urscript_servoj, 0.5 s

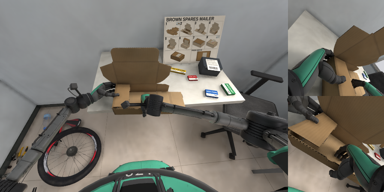R joints 44 37 -74 118 14 -80 79, 411 -35 19, -3 9 -100, 100 -3 -4, 50, tips 15 12 124, 21 78 125, 4 78 124, -12 74 122, -28 76 110. L joints 13 31 -20 86 112 -38 5, 515 100 71, -2 -99 -14, -99 0 14, 76, tips 21 -3 124, 21 -93 126, 4 -96 125, -12 -98 122, -27 -91 108. Torso joints 270. Base. Head -5 48. Camera 118 -7 535, 59 -6 -80, -9 -100 1
servoj([0.7686, 0.6395, -1.2833, 2.0549, 0.2421, -1.4050, 1.3833]) # right
rq_move(121) # right
set_thumb([0.015, 0.012, 0.124]) # right
set_index([0.021, 0.078, 0.125]) # right
set_middle([0.004, 0.078, 0.124]) # right
set_ring([-0.012, 0.074, 0.122]) # right
set_little([-0.028, 0.076, 0.110]) # right
servoj([0.2263, 0.5459, -0.3525, 1.5031, 1.9584, -0.6714, 0.0883]) # left
rq_move(52) # left
set_thumb([0.021, -0.003, 0.124]) # left
set_index([0.021, -0.093, 0.126]) # left
set_middle([0.004, -0.096, 0.125]) # left
set_ring([-0.012, -0.098, 0.122]) # left
set_little([-0.027, -0.091, 0.108]) # left
set_torso([0.270])
set_base([0.000, 0.000, 0.0000])
set_head([-0.0870, 0.8360])

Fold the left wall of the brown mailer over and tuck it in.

servoj([0.8707, 0.5267, -1.2537, 2.1561, 0.3282, -1.7248, 1.3758]) # right
rq_move(70) # right
set_thumb([0.015, 0.005, 0.125]) # right
set_index([0.021, 0.089, 0.126]) # right
set_middle([0.004, 0.089, 0.125]) # right
set_ring([-0.012, 0.090, 0.121]) # right
set_little([-0.027, 0.089, 0.109]) # right
servoj([0.2245, 0.5426, -0.3522, 1.4969, 1.9588, -0.6747, 0.0796]) # left
rq_move(60) # left
set_thumb([0.015, -0.005, 0.124]) # left
set_index([0.021, -0.092, 0.126]) # left
set_middle([0.004, -0.095, 0.125]) # left
set_ring([-0.013, -0.098, 0.122]) # left
set_little([-0.028, -0.090, 0.109]) # left
set_base([0.000, 0.000, -0.0002])
